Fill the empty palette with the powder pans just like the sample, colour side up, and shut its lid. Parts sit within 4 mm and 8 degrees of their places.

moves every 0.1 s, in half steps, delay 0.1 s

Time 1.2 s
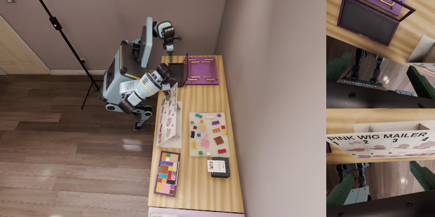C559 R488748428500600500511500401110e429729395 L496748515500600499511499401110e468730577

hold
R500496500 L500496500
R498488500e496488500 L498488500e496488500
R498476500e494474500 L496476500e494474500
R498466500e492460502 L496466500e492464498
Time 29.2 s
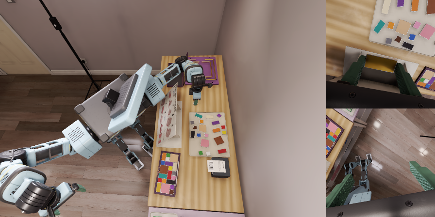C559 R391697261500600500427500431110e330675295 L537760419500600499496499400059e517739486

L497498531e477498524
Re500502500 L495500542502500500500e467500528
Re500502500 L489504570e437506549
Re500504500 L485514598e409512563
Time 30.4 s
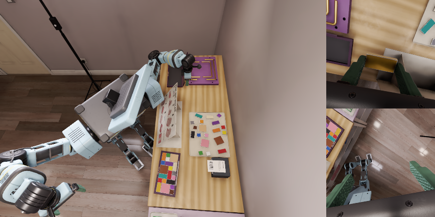C559 R391697261500600500427500431110e331676295 L525772472500600499495499400059e460747509

L448546589e392496493
L444548588e398516483
Re500502502 L440552581
L439556575
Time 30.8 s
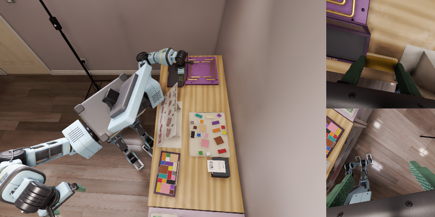C559 R391698261500600500427500431110e331676295 L513783492500600499494500400059e438749506

L440560571
L440572564
L446580551
L453588539
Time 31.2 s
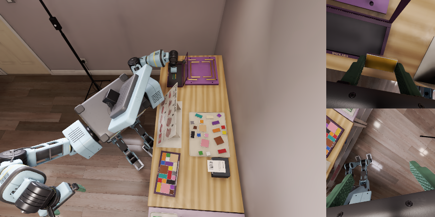C559 R391697261500600500427500431110e331675295 L500797506500600499494499400059e423755499

L465588528
L477582517e482542475
L490562508
L497542503
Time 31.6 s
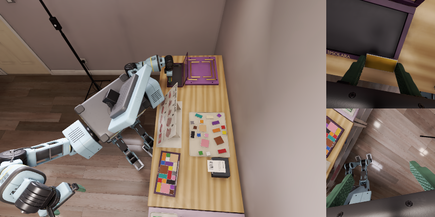C559 R391697261500600500427500431110e331675295 L493815511500600499494499400059e418763494

L500520500
hold
hold
hold
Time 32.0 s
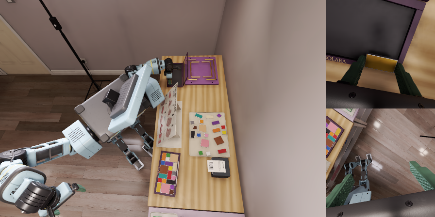C559 R391697261500600500427500431110e331675295 L493819511500600500494500400059e418764493

hold
L502504498500502500500
L503508493
L503510495500502500500
L502510498
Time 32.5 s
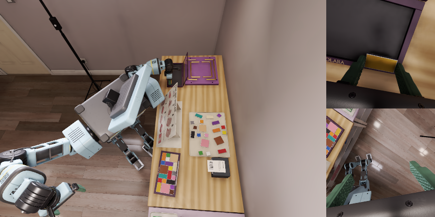C559 R391697261500600500427500431110e331675295 L494820511500600500493500400059e419765493

L500510500
L500510500
L500508500
L500504498
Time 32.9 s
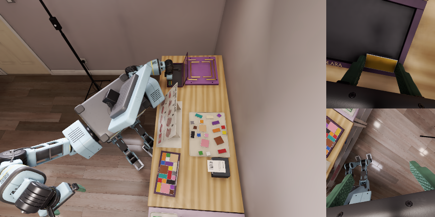C559 R391697261500600500427500431110e331675295 L494822511500600500493500400059e419766493

L497500497
L495500497
L495500497
L498500498
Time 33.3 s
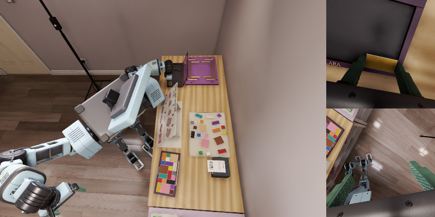C559 R391697261500600500427500431110e331675295 L493822510500600500493500400059e418766492

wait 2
L500502500
hold
L500502500
hold
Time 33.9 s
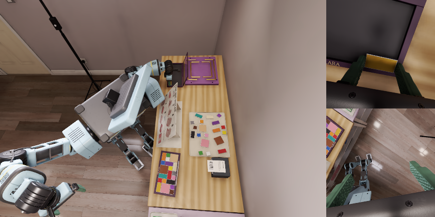C559 R391697261500600500427500431110e331675295 L493823510500600500493500400059e418766492

hold
hold
L500500500500500500514
L500500500500500500506
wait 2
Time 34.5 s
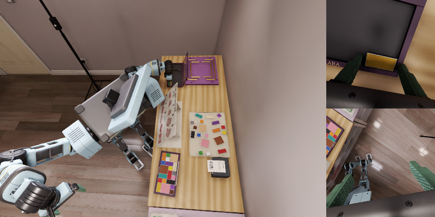C559 R391697261500600500427500431110e331675295 L493823510500600500493500400065e418766492

hold
hold
L502490498
L505474495
L518458488
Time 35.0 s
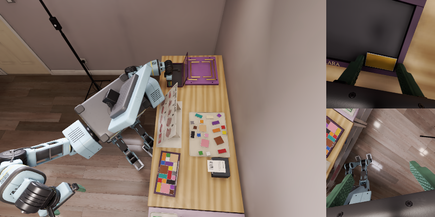C559 R391697261500600500427500431110e331675295 L493821510500600500493500400065e418765493

L532444477
L546434465
L556430457
L563430451
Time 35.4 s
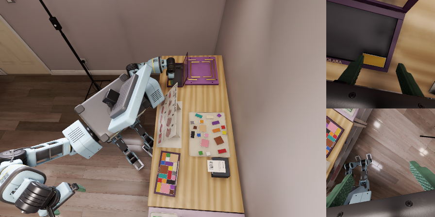C559 R391697261500600500427500431110e331675295 L501809504500600500493500400065e426760499

L567430449
L568432448500498500500
L570436446e589464532
L572442443e590450527
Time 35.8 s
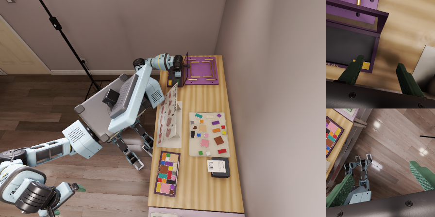C559 R391697261500600500427500431110e331675295 L515794493500600500494500400065e443754506

L571448441e595456520
L574454437498498500500
L578462436
L582476433500498500500
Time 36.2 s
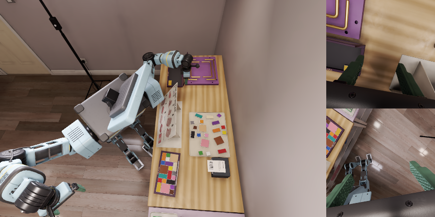C559 R391697261500600500427500431110e330674295 L531783480500600500495500400065e466747509

L583488429
L580502425e605496475
L575512422500498498500
L570522419
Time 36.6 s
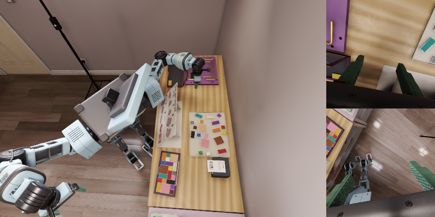C559 R391698261500600500427500431110e331676295 L549781464499600500496500400065e489745504

L566528416
L559538415500498500500
L555540416
L556544418
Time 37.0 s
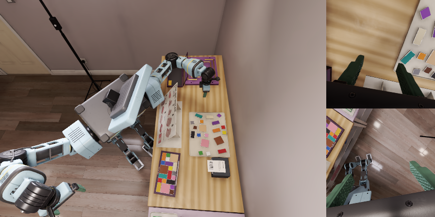C559 R391697261500600500427500431110e331675295 L562788446499600500497500400065e507742494

L554548419
L554550419500498498500
L554548419
L553548417
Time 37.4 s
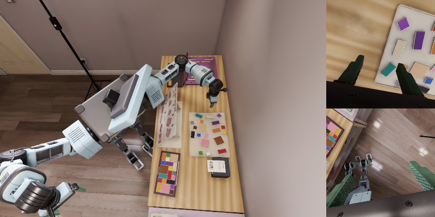C559 R391697261500600500427500431110e331675295 L574798428499600500499500400065e522738481

L551548417e564474418
L551550415500498498500
L551550415
L546554422e543486398
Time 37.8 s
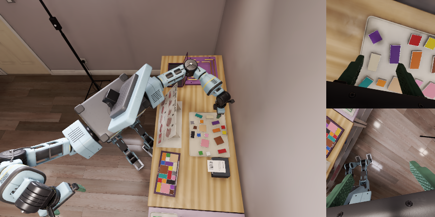C559 R391697261500600500427500431110e331675295 L585808410500600500500500400065e535733460

L543550433e534490402
L534542450e523498419
L519536467e514506444
L510524481e507508468
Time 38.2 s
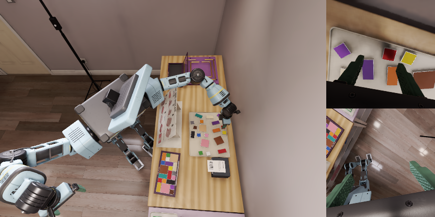C559 R391697261500600500427500431110e331675295 L593818396500600501500501400065e541732442

Le503504487
hold
hold
L500500500
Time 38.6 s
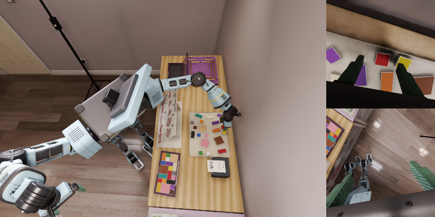C559 R391697261500600500427500431110e331675295 L594820395500600500500500400065e541733441

L500498500498492500469
L500494500500480500500
L498492502500470500500
L496494501500466500500
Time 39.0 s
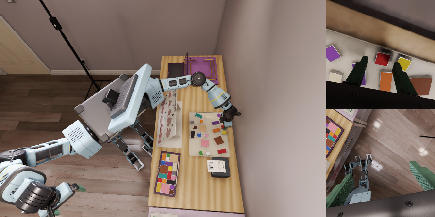C559 R391697261500600500427500431110e331675295 L594820395500600500509500400035e541732441

L495498503500464500500
L495500503500464500500
L497502503500462500500
L496500501500462500500
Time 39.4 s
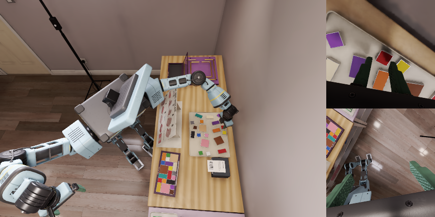C559 R391697261500600500427500431110e331675295 L593819395500600500536500407034e541731442

L496500501500464500500
L497500503500464500500
L497500505500464500500
L495500503500462500500
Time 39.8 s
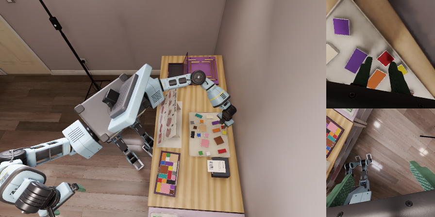C559 R391697261500600500427500431110e331675295 L592819396500600500560500420034e541730443

L495500503500462500500
L497500503500464500500
L498500502500464500500
L502500500500464500500
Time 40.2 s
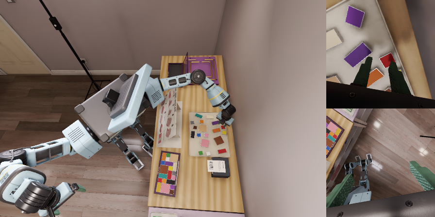C559 R391697261500600500427500431110e331675295 L591819397500600500580500440034e541730443

L503500497500464500500
L505500497500464500500
L505500497500462500500
L503500497500462500500
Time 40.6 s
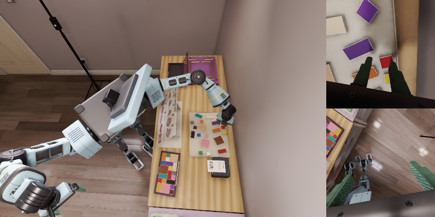C559 R391697261500600500427500431110e331675295 L592819396500600500593500464034e541729442

L503500497500464500500
L507500496500464500500
L507502496500466500500
L507506496500472500500
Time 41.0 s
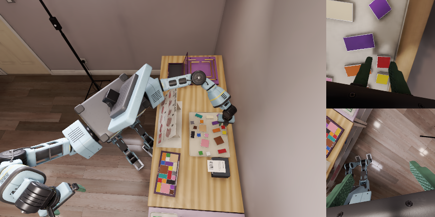C559 R391697261500600500427500431110e331675295 L593819395500600500600500491034e541729440

L507506496500482500500
hold
hold
hold
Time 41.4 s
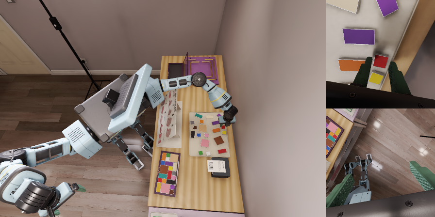C559 R391697261500600500427500431110e331675295 L594820395500600500600500502034e542730438

L500510502
L500518502
L500520502
L500516500
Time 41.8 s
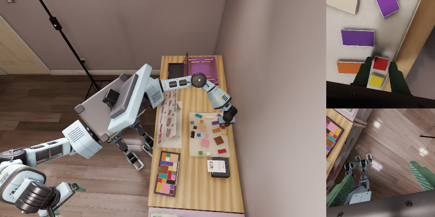C559 R391697261500600500427500431110e331675295 L594823395500600500600500502034e542731437

L500510500
L500506500
hold
hold
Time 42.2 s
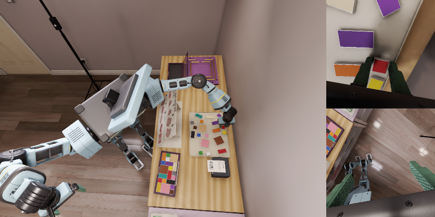C559 R391697261500600500427500431110e331675295 L594824395500600500600500502034e542732437

L500502500500500500491
hold
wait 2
L498498500500500500495
L498482498
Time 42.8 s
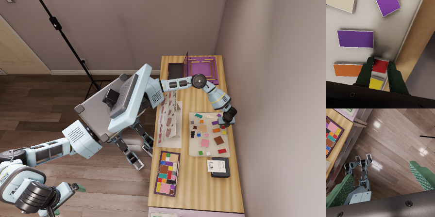C559 R391697261500600500427500431110e331675295 L594824395500600500600500502029e542732437

L498460498
L494432501
L489412505500504500500e491466543
L482400510500512500500
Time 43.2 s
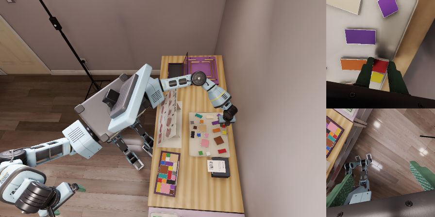C559 R391697261500600500427500431110e331675295 L593814395501600500600499502029e540726443

L475396518500518502500
L470392521500522502500
L464394524500524502500
L458400532500526502500
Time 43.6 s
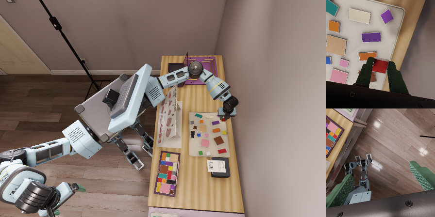C559 R391697261500600500427500431110e331675295 L588791399501600499599499488029e535719456

L451404539500530502500
L449410548502532502500
L447418559502532502500
L446432569500532502500
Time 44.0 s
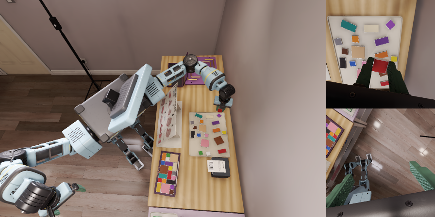C559 R391697261500600500427500431110e331675295 L577771408501600500594499466029e529723470

L446446571500530502500
L461470554502522502500
L478488531502512502500
L489496517502506502500
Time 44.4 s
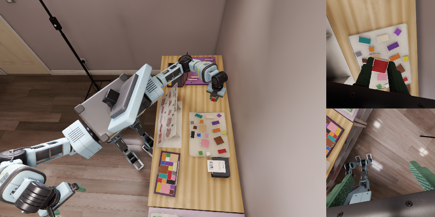C559 R391697261500600500427500431110e331675295 L568761421500600499586499449029e524734479

L491496514500506500500
L491498516500506500500
L489498517500506500500
L491498514500504502500e494510510
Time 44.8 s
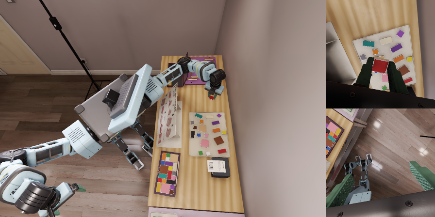C559 R391697261500600500427500431110e331675295 L566760424500600500584500446029e523738480

Re500500500 L491498514500504502500e490500512
L491498516500506500500e489496515
Re498500500 L489496517500506500500e487496515
L489496517500506500500e489496515
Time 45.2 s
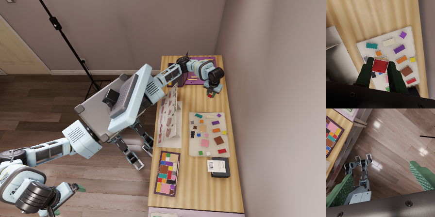C559 R391697261500600500427500431110e330675295 L564760427500600499582500442029e520738483

Re500502500 L489498517500506500500e488496513
Re500502500 L483496532500512500500e475498526
Re500504500 L463500563500522502500e449502548
Re502502500 L448502587500530500500e426506563
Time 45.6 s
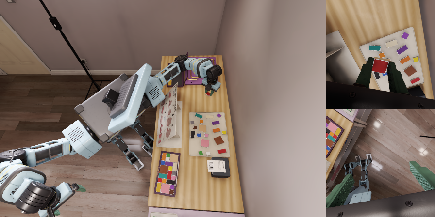C559 R392697261500600500427500431110e331675295 L560759433500600500577500436029e514738489

L443506594500534500500e412510564
L443514594500536500500e407518559
L443524594500534500500e402520550
L443530594500534502500
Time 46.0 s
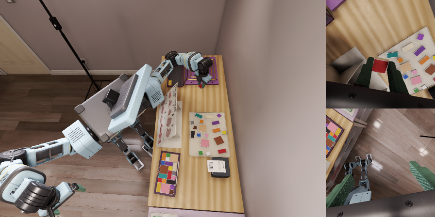C559 R391697261500600500427500431110e331675295 L548762454500600499558499419029e494741502

L440536591502534502500
L439538587500534500500e393518527
L439542585500532500500e390512520
L439544585500532502500e387508515
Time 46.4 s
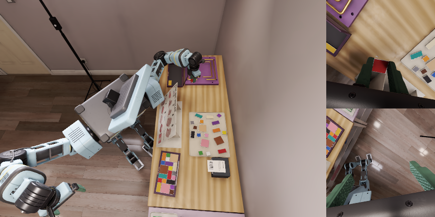C559 R391697261500600500427500431110e331675295 L535769473500600499536499407029e470746508

L438544581500532500500e394518503
Re498496502 L438546581500530500500e397516496
L438552581502528500500e404508490
L440552581502526500500
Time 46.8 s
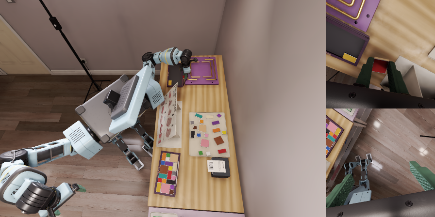C559 R391697261500600500427500431110e331675296 L522779491500600499514499401029e448749508

L439560579502526502500
L441562574500522500500
L444566572500516500500
L447570567500510500500
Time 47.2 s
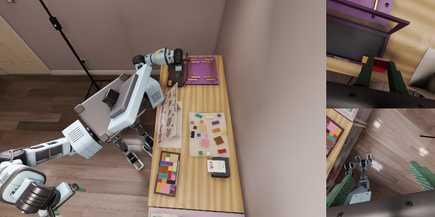C559 R391697261500600500427500431110e331675295 L509793508500600499497499400029e432753503

L450576560
L458580550502502500500
L469580535e480548476
L480572523e489550478
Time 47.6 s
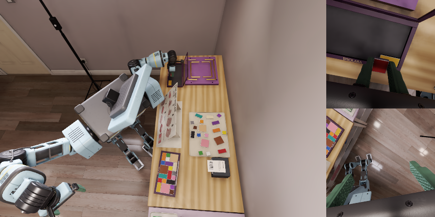C559 R391697261500600500427500431110e331675295 L499809520500600500494500400029e425760498

L488556511
L493536506
hold
hold
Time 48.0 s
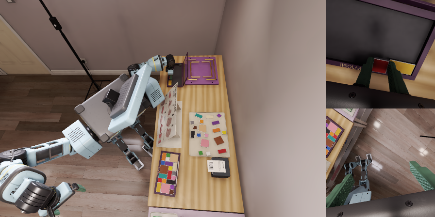C559 R391697261500600500427500431110e331675295 L496820522500600500494500400029e424765496

hold
hold
L500504498
L497510497
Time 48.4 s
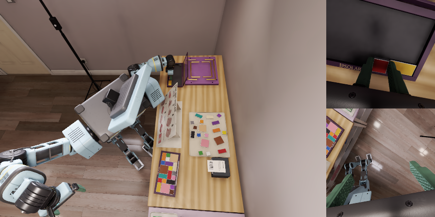C559 R391697261500600500427500431110e331675295 L496820522500600500494500400029e424765496

L497514497
L500514498
L500510500
L498504500
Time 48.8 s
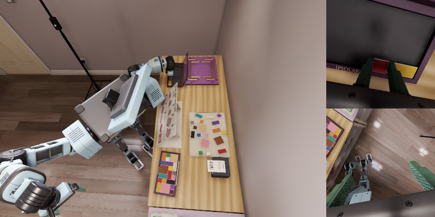C559 R391697261500600500427500431110e331675295 L496823521500600500494500400029e424766495

L495500497
L493500495
hold
hold
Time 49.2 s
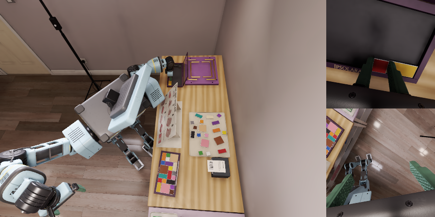C559 R391697261500600500427500431110e331675295 L495823521500600500494500400029e423766495

hold
L498500500500500500535
hold
L500500500
hold
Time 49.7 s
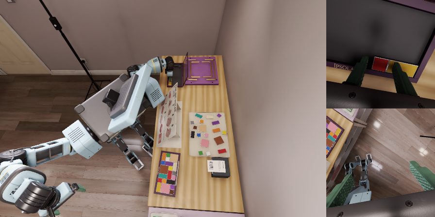C559 R391697261500600500427500431110e331675295 L495823521500600500494500400063e422766495

hold
hold
L502490498
L503474493
L513456483
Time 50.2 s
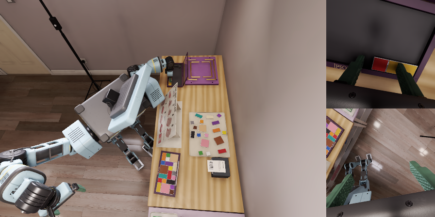C559 R391697261500600500427500431110e331675295 L495822521500600500494500400064e422765495

L528442469
L540432457
L548426447
L552426437
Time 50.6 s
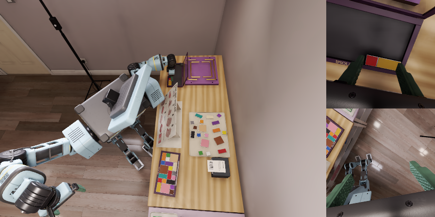C559 R391697261500600500427500431110e331675295 L502809513500600500494500400064e427760499

L555428433
L556432430
Re502500500 L557434426498502500500e568456530
L557440422e572452527
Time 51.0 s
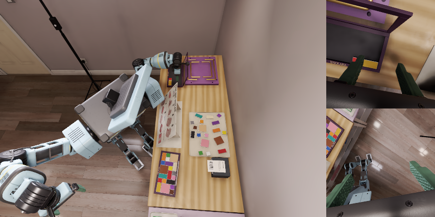C559 R391697261500600500427500431110e331675295 L514793498500600500493500400064e441754506

L556446420e582462521
L557452416500502500500
L556460412
L554472408498502500500
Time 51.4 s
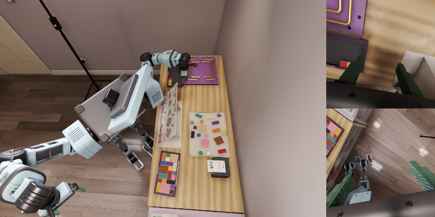C559 R391697261500600500427500431110e331675295 L526782481500600501492501400064e460747509

L550480403498502498500
L544494400
L539508399500504500500e596498481
L535522400
